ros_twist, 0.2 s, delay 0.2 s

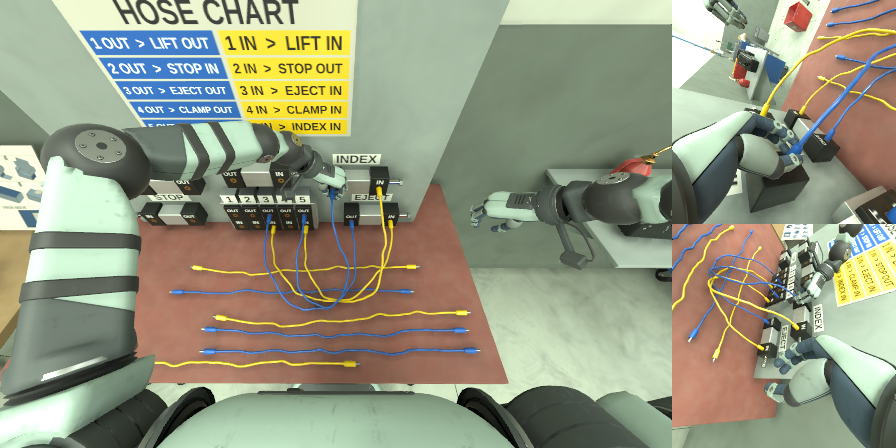R 423 -322 1126, 23 -14 -96, 51 86 0, 22, tips 12 22 104, 20 56 105, 5 57 106, -8 34 55. L 580 8 1054, 27 0 -96, 3 100 1, 7, tips 14 -27 105, 23 -47 105, 6 -47 104, -9 -36 46. Base. Head 0 54. Camera 124 -2 1546, 58 0 -81, 0 -100 0

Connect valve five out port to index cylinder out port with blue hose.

right_twist: {linear: {x: 0.000, y: 0.000, z: 0.000}, angular: {x: 0.00, y: 0.00, z: 0.00}}
right_gripper: {position: 0.022}
right_thumb: {thumb_x: 0.000, thumb_y: 0.000, thumb_z: 0.000}
right_index: {index_x: 0.000, index_y: 0.000, index_z: 0.000}
right_middle: {middle_x: 0.000, middle_y: 0.000, middle_z: 0.000}
right_ring: {ring_x: 0.000, ring_y: 0.000, ring_z: 0.000}
left_twist: {linear: {x: -0.003, y: 0.000, z: -0.002}, angular: {x: 0.00, y: 0.00, z: 0.00}}
left_gripper: {position: 0.000}
left_thumb: {thumb_x: 0.000, thumb_y: 0.000, thumb_z: 0.000}
left_index: {index_x: 0.000, index_y: 0.000, index_z: 0.000}
left_middle: {middle_x: 0.000, middle_y: 0.000, middle_z: 0.000}
left_ring: {ring_x: 0.000, ring_y: 0.000, ring_z: 0.000}
cmd_vel: {linear: {x: 0.000, y: 0.000}, angular: {z: 0.00}}
head: {pan: 0.00, tilt: 0.00}
